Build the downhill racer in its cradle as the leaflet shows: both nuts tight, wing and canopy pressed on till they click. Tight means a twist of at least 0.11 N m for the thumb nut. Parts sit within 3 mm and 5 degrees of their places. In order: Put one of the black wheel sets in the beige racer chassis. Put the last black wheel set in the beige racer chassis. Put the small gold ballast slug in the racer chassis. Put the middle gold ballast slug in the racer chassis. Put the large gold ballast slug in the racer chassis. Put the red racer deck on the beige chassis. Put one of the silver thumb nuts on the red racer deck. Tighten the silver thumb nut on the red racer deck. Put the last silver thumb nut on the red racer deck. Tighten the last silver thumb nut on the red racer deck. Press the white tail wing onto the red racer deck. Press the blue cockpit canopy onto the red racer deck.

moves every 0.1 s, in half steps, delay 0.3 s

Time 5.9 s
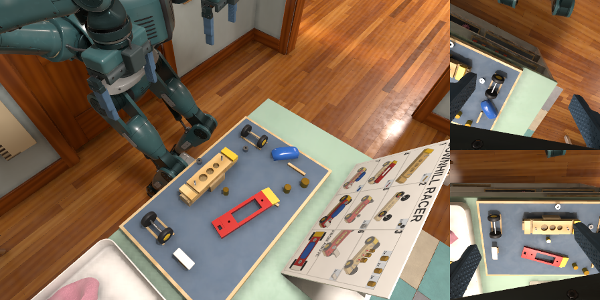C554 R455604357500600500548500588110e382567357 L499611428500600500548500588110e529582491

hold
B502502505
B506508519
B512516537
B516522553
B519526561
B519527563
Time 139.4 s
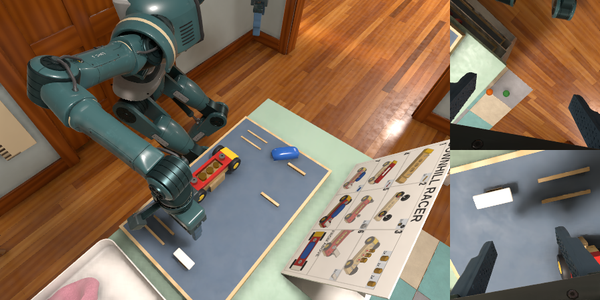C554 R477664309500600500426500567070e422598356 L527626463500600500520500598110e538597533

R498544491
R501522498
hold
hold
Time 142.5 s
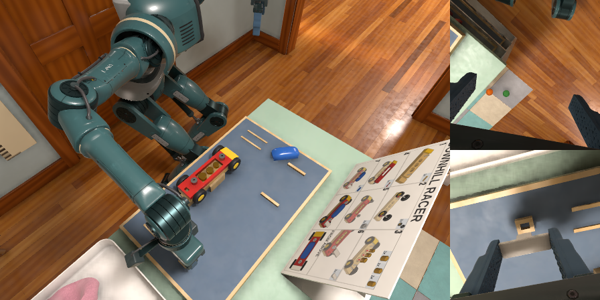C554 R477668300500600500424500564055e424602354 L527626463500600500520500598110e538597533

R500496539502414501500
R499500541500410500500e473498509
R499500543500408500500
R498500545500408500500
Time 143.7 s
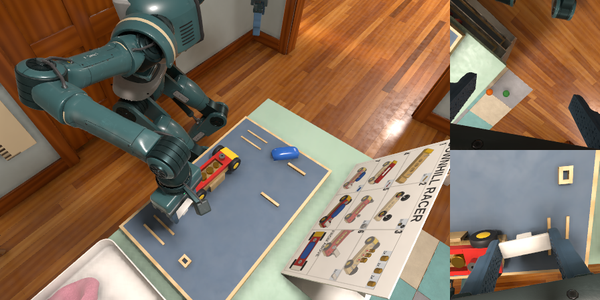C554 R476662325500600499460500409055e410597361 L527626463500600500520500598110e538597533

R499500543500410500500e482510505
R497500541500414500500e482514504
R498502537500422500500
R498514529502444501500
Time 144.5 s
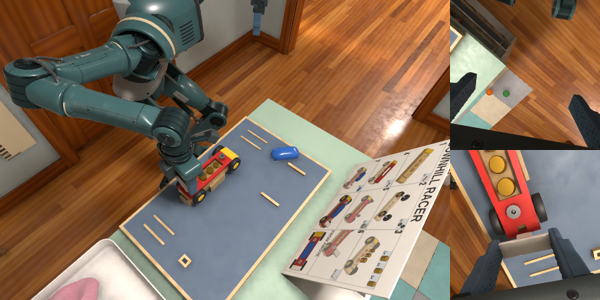C554 R475663342501600500567500426055e404599364 L527626463500600500520500598110e538597533

hold
hold
hold
R501500498
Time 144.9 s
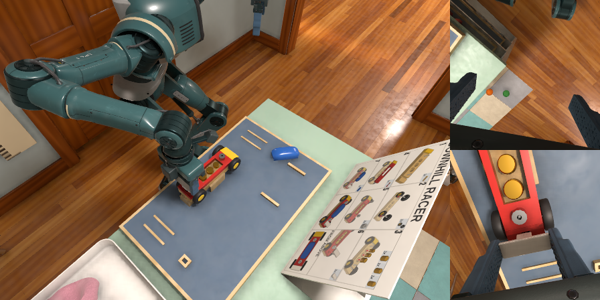C554 R475666343501600500572500431055e404600363 L527626463500600500520500598110e538597533

R501502498500498500500
R501508498
R501510498
R502512501
R502512501
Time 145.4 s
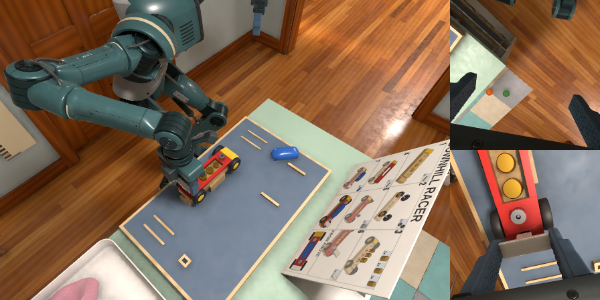C554 R475667342500600500573500431055e404600363 L527626463500600500520500598110e538597533

R502512501
R500512500
hold
R502512501
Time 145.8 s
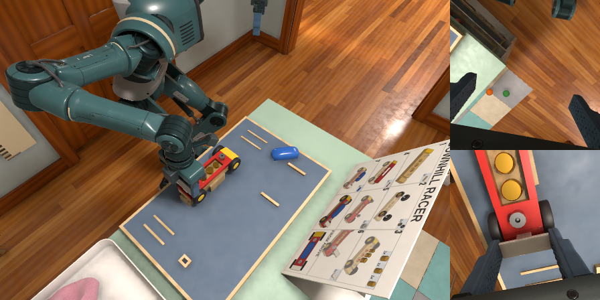C554 R475669342500600500573500431055e404600363 L527626463500600500520500598110e538597533

hold
hold
R502510501
R502508501502500501514
R502508501502500501510
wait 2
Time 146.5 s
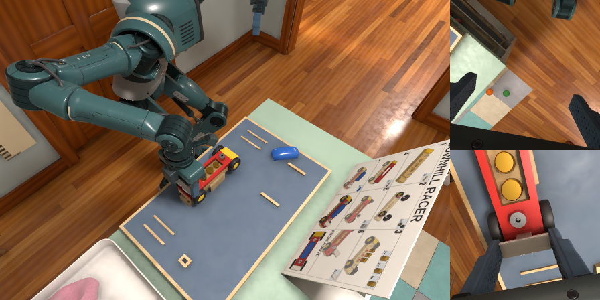C554 R475669342500600499573499431055e404600363 L527626463500600500520500598110e538597533

R500494500
R502476501
R506456502500502500488
R520454510500506500500
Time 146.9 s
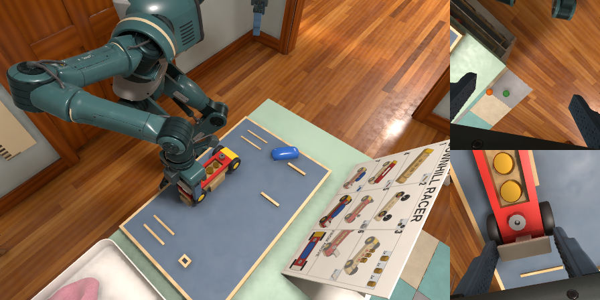C554 R476670342500600500573500431065e405600363 L527626463500600500520500598110e538597533

R540468519500512500500
R563486534500518500500
R581496545500522500500
R588502551500524500500
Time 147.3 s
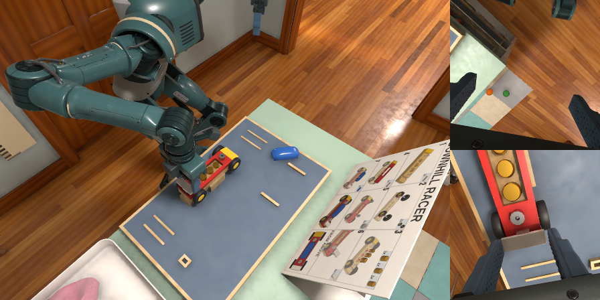C554 R479662344500600500570500429053e407601361 L527626463500600500520500598110e538597533

R588502549500524500500
R588502549500524500500
R588504549501526498500e626642480
R590504551501526498500e631604500
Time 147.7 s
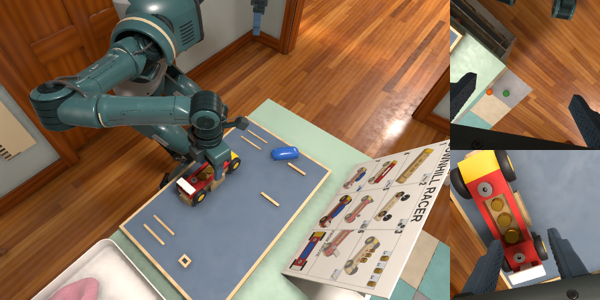C554 R496661353500600500558500418053e424614351 L527626463500600500520500598110e538597533

R592500552500524500500e622554510
R590498551498524499500e611524518
R588502551500524500500e596506520
R586506550500524500500e589494524
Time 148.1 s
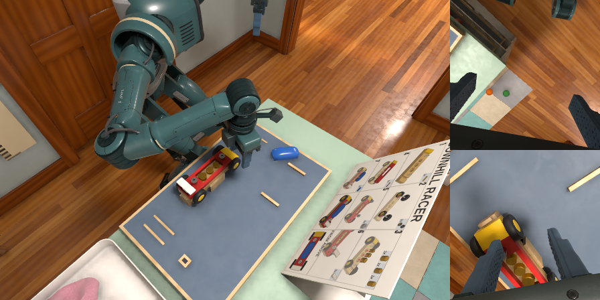C554 R515661364501600501541500409053e451636350 L527626463500600500520500598110e538597533

R585512546500524500500e575482522
R571532536501520498500e553482518
R551554524501514498500e532492513
R527562514501508498500e511500505
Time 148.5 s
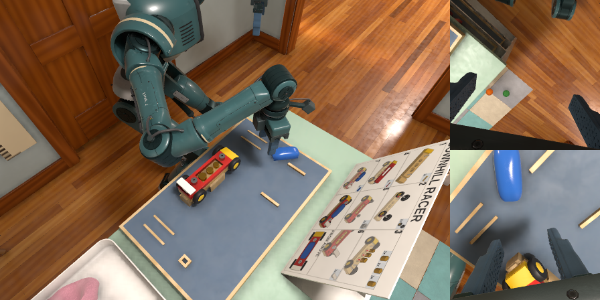C554 R534662374500600500524500403053e471635354 L527626463500600500520500598110e538597533

R509556505e496506499
R500534500e491502495
Re497498497
R500500500
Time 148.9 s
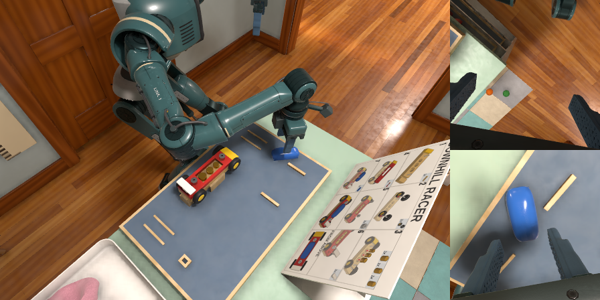C554 R544672379500600500515500401053e474635356 L527626463500600500520500598110e538597533

R500498500500500500500
R500502500
R500516500500504500500
R500530500500506500500
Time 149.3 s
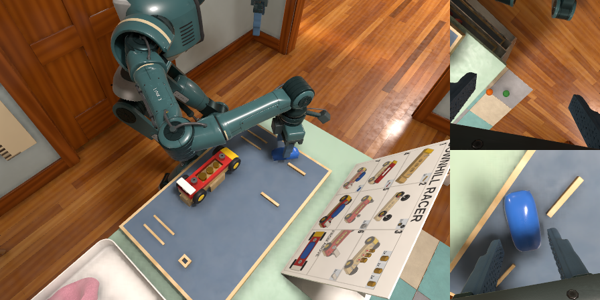C554 R544675379501600500515500401053e474635356 L527626463500600500520500598110e538598533

R500536500
R500534500500502500500
R500522500
hold
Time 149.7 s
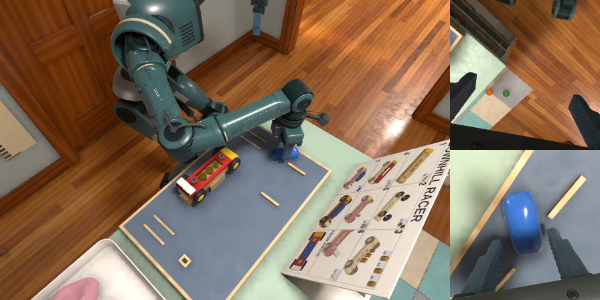C554 R544679379500600500512500401053e473637356 L527626463500600500520500598110e538598533

hold
R500500500500500500479
hold
hold
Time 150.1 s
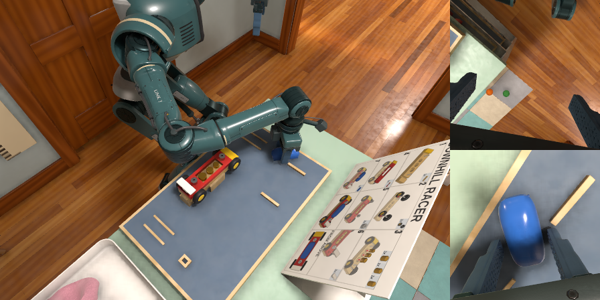C554 R544683379500600500512500401053e473637356 L527626463500600500520500598110e538598533

hold
hold
hold
R500500500500500500494
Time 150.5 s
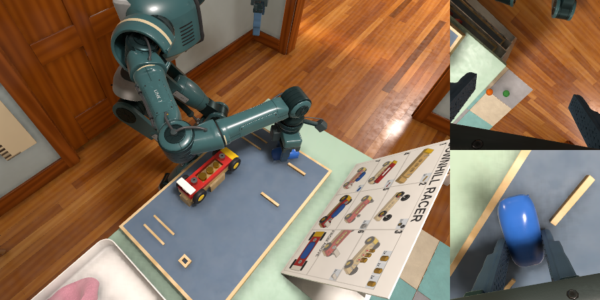C554 R544683379500600500512500401038e473637356 L527626463500600500520500598110e538598533

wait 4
R500474500
R500446500
R499422498
R493414494500498500500
R476426489500490500500e484462490
R455450482500484500500e462466481
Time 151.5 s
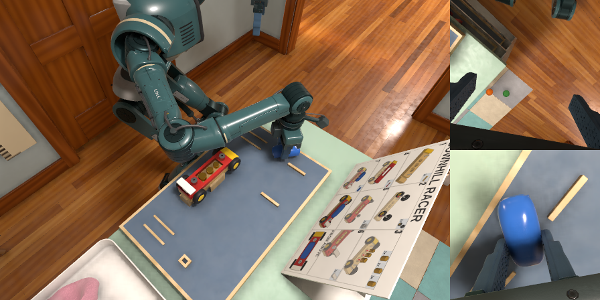C554 R544676379500600500512500401038e474634356 L527626463500600500520500598110e538598533

R431476471500476500500
R412494464500470500500
R405500462499468502500
R407500462501468502500
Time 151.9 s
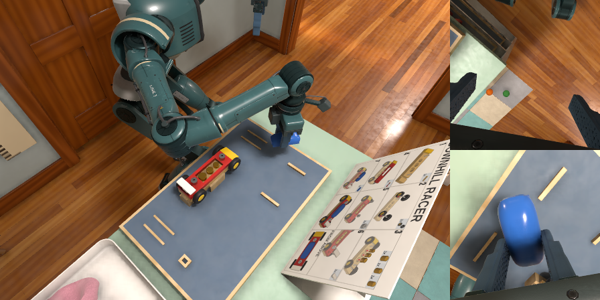C554 R537662376501600500520500402038e466628352 L527626463500600500520500598110e538597533

R409500463501466502500
R410500463500466500500
R411500461500468500500
R411500460499468502500
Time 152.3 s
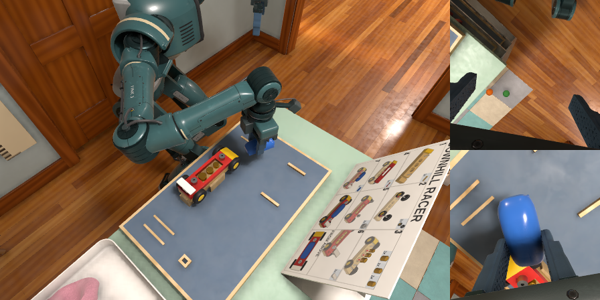C554 R517662368501600500543500410038e444626348 L527626463500600500520500598110e538597533

R417502461499470502500
R426508466500474500500
R448520478502482501500
R472532488499490502500
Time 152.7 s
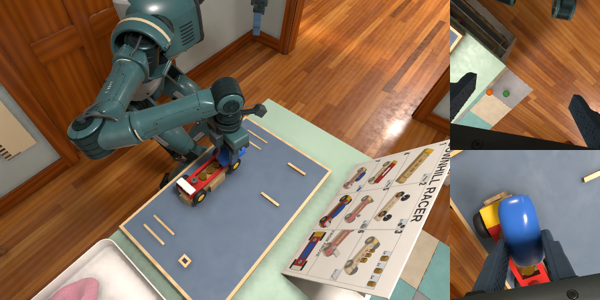C554 R498662360501600500564499423038e422621351 L527626463500600500520500598110e538597533

R491526495
R496514499500498500500
hold
R500502500
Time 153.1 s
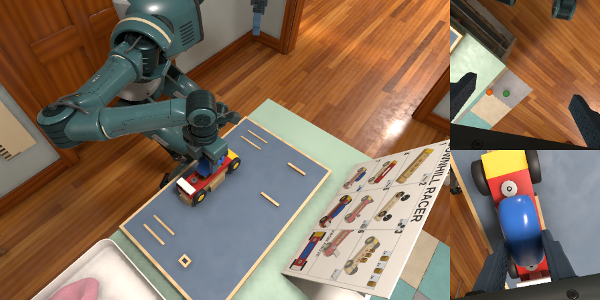C554 R488667355500600500572500431038e413619354 L527626463500600500520500598110e538597533

hold
hold
hold
R498500499
R498504499
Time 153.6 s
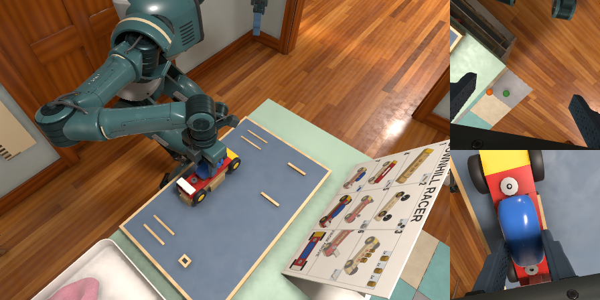C554 R488668355500600500573500431038e413619354 L527626463500600500520500598110e538597533

R498510499
R500514500
R500514500
R500514500
R500514500
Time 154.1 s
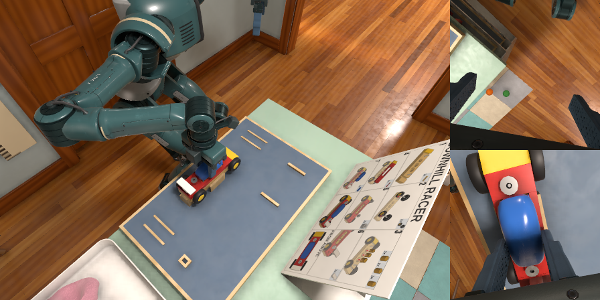C554 R488669355500600500573500431038e413619355 L527626463500600500520500598110e538597533

R500510500
R500510500
hold
hold
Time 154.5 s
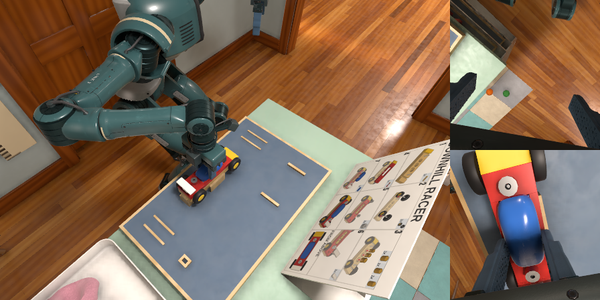C554 R488671355501600500573500431038e413618355 L527626463500600500520500598110e538597533

hold
R500512500
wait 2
R500510500
R500508500500500500515
R500508500500500500510
hold
R500502500
hold
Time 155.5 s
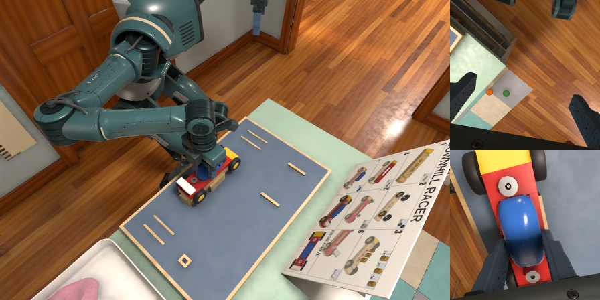C554 R488672355501600500573500431047e412618355 L527626463500600500520500598110e538597533

hold
hold
hold
R500496500
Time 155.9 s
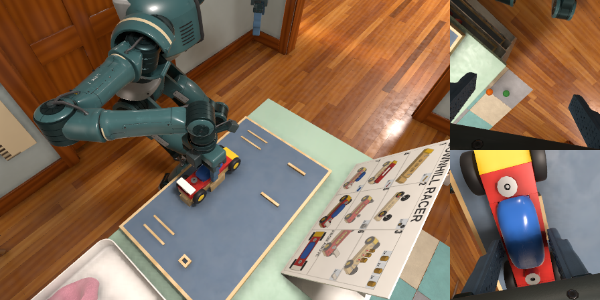C554 R488672355500600500573500431050e412618355 L527626463500600500520500598110e538597533

R500480500
R499458502500500500530
R504436507
R512424516
R527428530
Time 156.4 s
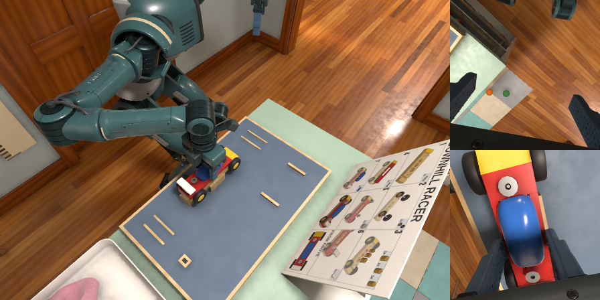C554 R488669355501600500573500431048e413618355 L527626463500600500520500598110e538597533

R540436544
R548444552
R548452552
R535468539e567506491
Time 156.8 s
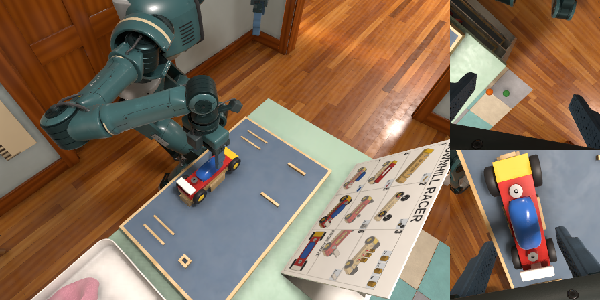C554 R492654360501600500573500431080e422621351 L527626463500600500520500598110e538597533

R519482522e532490498 Le500498500
R511488513e514486502
R511486513e515484500 Le498500499
R509488511
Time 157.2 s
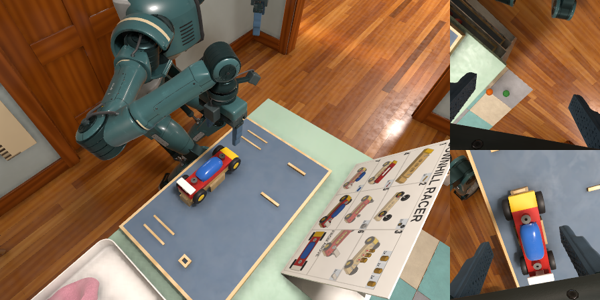C554 R500645369500600500573500431080e436622349 L528626463500600500520500598110e538597533

hold
hold
hold
hold
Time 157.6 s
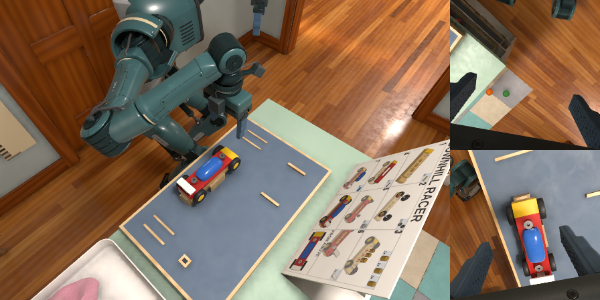C554 R502642372500600500573500431080e439620349 L527626463500600500520500598110e538597533

hold
hold
hold
hold
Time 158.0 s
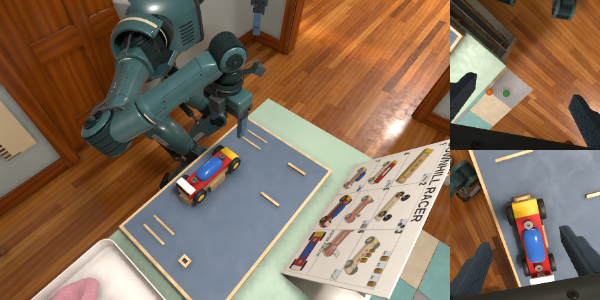C554 R502642372500600500573500431080e439620349 L527626463500600500520500598110e538597533

hold
hold
hold
hold
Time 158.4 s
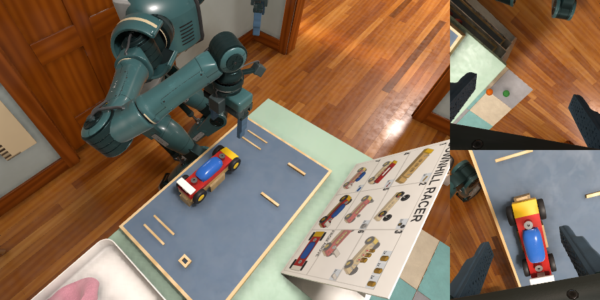C554 R502642372501600500573500431080e439620349 L527626463500600500520500598110e538597533

done
